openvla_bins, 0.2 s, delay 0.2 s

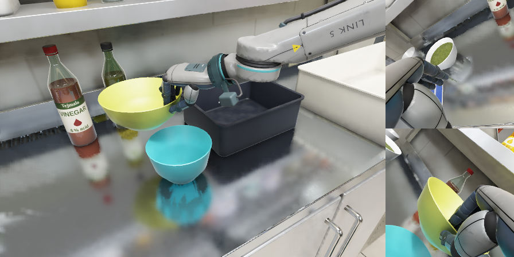R -51 -48 531, -35 61 71, -86 -51 1, 0, tips 16 43 119, 17 56 121, 4 51 120, -13 52 120, -28 55 107. L -222 103 162, 5 83 56, 80 30 -52, 93, tips 15 10 122, 21 -103 119, 4 -105 123, -13 -106 119, -28 -102 98. Camera 442, -5 -83 -56

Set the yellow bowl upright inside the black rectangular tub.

160 112 145 128 120 123 0 128 128 128 128 128 128 128 128 128 128 128 128 128 128 128 128 128 128 128 128 128 255 128 128 128 128 128 128 128 128 128 128 128 128 128 128 128
